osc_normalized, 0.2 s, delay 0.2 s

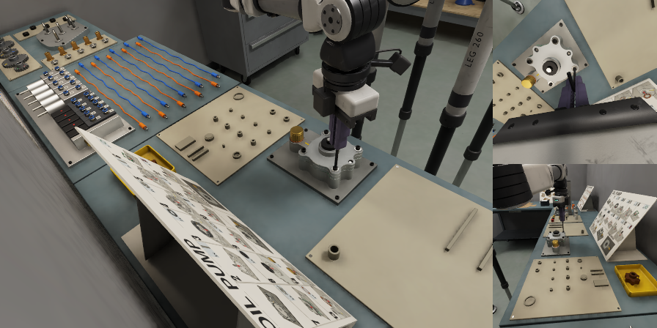R 601 208 130, 0 0 -100, 15 99 1, 4. Base. Camera 923 521 527, -28 -65 -71, -85 51 -13

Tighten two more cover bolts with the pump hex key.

[0.000, 0.000, 0.000, 0.003, 0.004, 0.542, 1.00, 0.000, 0.000, 0.000]
